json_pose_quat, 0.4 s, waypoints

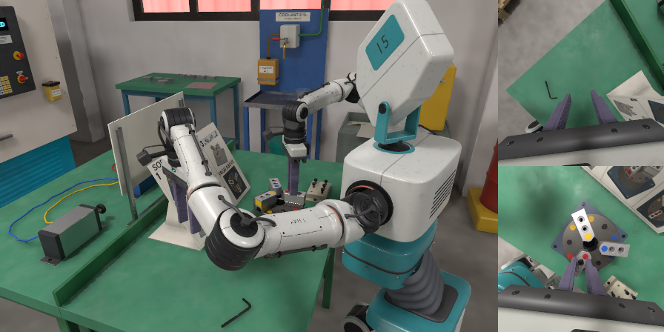R 350 45 136, 0 0 -100, 75 -66 -1, 22. L 380 440 199, 0 0 -100, 99 -16 0, 50. Base. Camera -234 885 697, 61 -67 -42, -74 -67 -2
{"right": {"position": [0.350, 0.045, 0.136], "rotation": [0.003, -0.911, -0.412, 0.001], "gripper": 0.022}, "left": {"position": [0.380, 0.440, 0.199], "rotation": [0.001, 0.761, 0.648, 0.000], "gripper": 0.050}, "base": [0.000, 0.000, 0.000]}

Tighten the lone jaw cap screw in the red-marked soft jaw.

{"right": {"position": [0.350, 0.044, 0.136], "rotation": [0.002, -0.642, -0.767, 0.000], "gripper": 0.021}, "left": {"position": [0.380, 0.440, 0.198], "rotation": [0.000, 0.761, 0.648, 0.001]}}
